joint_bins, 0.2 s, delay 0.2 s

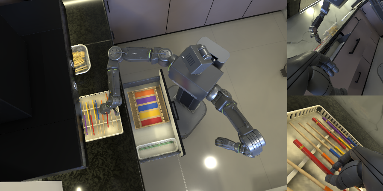R joints 85 61 -100 105 50 -75 91, 540 -327 231, -6 5 -100, 78 -62 -7, 0, tips 17 31 105, 16 47 105, 4 29 64, -7 28 54, -17 30 50. L joints -43 133 -55 115 -137 -72 172, 199 388 223, 9 -33 -94, -24 91 -34, 36, tips 13 -15 105, 18 -63 105, 3 -64 106, -10 -64 102, -23 -66 92. Torso joints 706. Base. Camera 696 162 1847, -24 -22 -94, -64 76 -1

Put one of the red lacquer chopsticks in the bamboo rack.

143 126 117 147 132 135 124 1 128 128 128 128 128 128 128 128 128 128 128 128 128 128 128 129 128 127 128 127 128 129 115 128 128 128 128 128 128 128 128 128 128 128 128 128 128 128 127 128 128 128
